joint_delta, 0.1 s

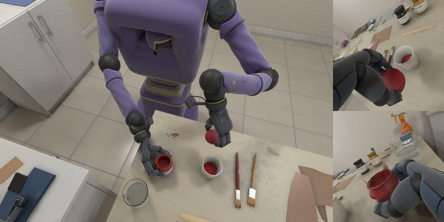R joints 65 -13 -65 42 11 -9 109, 668 203 36, 11 93 -34, 99 -11 0, 53, tips 18 7 106, 26 75 106, 7 76 106. L joints 59 50 -40 119 31 -116 84, 540 345 110, -1 0 -100, -67 -74 1, 44, tips 17 -10 106, 26 -69 107, 7 -69 107. Torso joints 206. Camera 841 268 649, -54 -17 -83, -31 95 0

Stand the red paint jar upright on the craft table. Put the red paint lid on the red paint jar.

R500502499504501497500485t499531494i500477495m500487498 L652491327446570501632485t504469493i500521494m500512498 T499
